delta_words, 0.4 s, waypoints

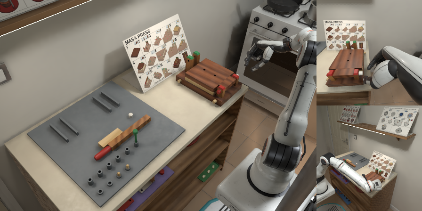R 492 924 1227, -51 83 -23, -46 -3 89, 14, tips 22 41 176, 22 90 177, 9 62 105, -14 57 93, -30 56 84. Base. Camera 1070, 0 71 71, 100 -1 0

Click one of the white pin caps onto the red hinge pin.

R right 4 down 16 away 3 tipaway 6 ccw 8 tipleft 10 open 2t500500501i500501501m500500500r500500501l500500501 B500500500
